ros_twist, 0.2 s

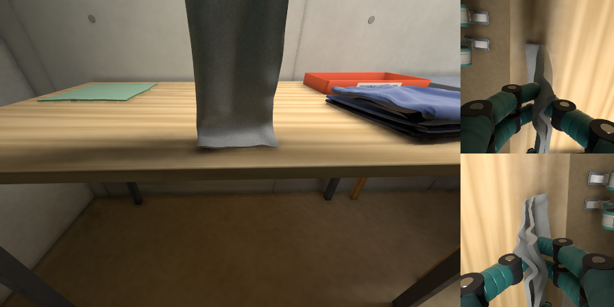R 466 -51 240, 4 7 -100, -100 -5 -5, 0, tips 0 -11 146, 12 4 146, -12 4 147. L 460 36 240, 4 -7 -100, 100 5 4, 0, tips 0 11 147, 12 -4 147, -12 -5 148. Base. Head 0 32. Camera 188 0 154, 85 0 -53, 0 -100 0

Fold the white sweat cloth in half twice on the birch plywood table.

right_twist: {linear: {x: 0.051, y: 0.001, z: -0.063}, angular: {x: 0.00, y: 0.12, z: 0.00}}
right_gripper: {position: 0.000}
right_thumb: {thumb_x: 0.000, thumb_y: 0.000, thumb_z: 0.000}
right_index: {index_x: 0.000, index_y: 0.000, index_z: 0.000}
right_middle: {middle_x: 0.000, middle_y: 0.000, middle_z: 0.000}
left_twist: {linear: {x: 0.052, y: 0.004, z: -0.066}, angular: {x: 0.00, y: 0.12, z: 0.00}}
left_gripper: {position: 0.000}
left_thumb: {thumb_x: 0.000, thumb_y: 0.000, thumb_z: 0.000}
left_index: {index_x: 0.000, index_y: 0.000, index_z: 0.000}
left_middle: {middle_x: 0.000, middle_y: 0.000, middle_z: 0.000}
cmd_vel: {linear: {x: 0.000, y: 0.000}, angular: {z: 0.00}}
head: {pan: 0.00, tilt: 0.00}
